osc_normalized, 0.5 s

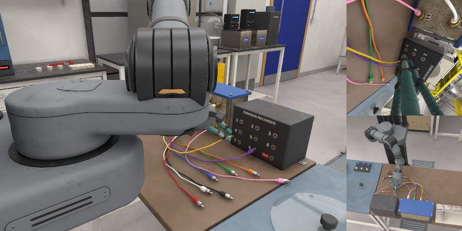R 601 176 81, 76 -7 -64, 39 84 38, 16. Base. Camera -1 -369 473, 53 76 -37, 82 -57 0

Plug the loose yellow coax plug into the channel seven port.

[0.157, 0.004, -0.221, -0.003, -0.003, 0.067, 0.99, 0.000, 0.000, 0.000]
